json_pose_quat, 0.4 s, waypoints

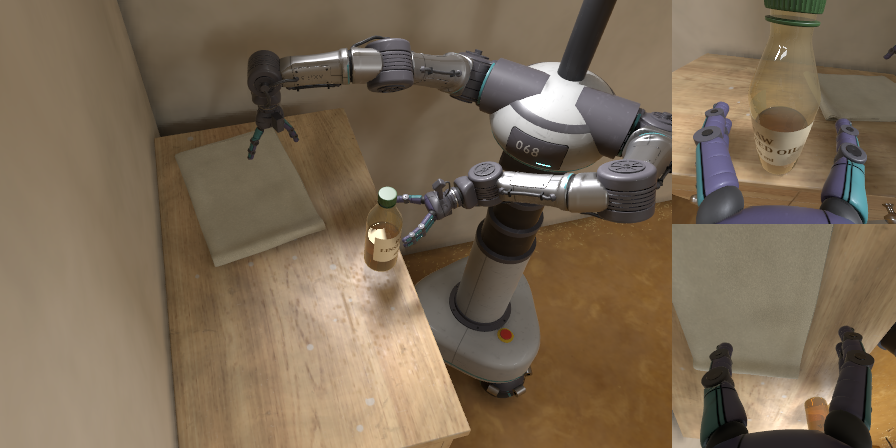R 353 -452 995, 0 0 -100, -91 42 0, 83, tips 0 -50 96, 8 49 97, -8 49 97. L 391 -154 989, 72 -65 -25, -67 -74 0, 83, tips 0 50 96, 8 -49 97, -8 -49 97. Camera 1003 78 1790, -54 -32 -78, -51 86 0
{"right": {"position": [0.353, -0.452, 0.995], "rotation": [0.001, 0.537, -0.844, 0.000], "gripper": 0.083, "thumb": [0.000, -0.050, 0.096], "index": [0.008, 0.049, 0.097], "middle": [-0.008, 0.049, 0.097]}, "left": {"position": [0.391, -0.154, 0.989], "rotation": [0.220, 0.739, -0.284, 0.569], "gripper": 0.083, "thumb": [0.000, 0.050, 0.096], "index": [0.008, -0.049, 0.097], "middle": [-0.008, -0.049, 0.097]}}

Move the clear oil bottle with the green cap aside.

{"right": {"position": [0.353, -0.452, 0.994]}, "left": {"position": [0.413, -0.174, 0.981]}}
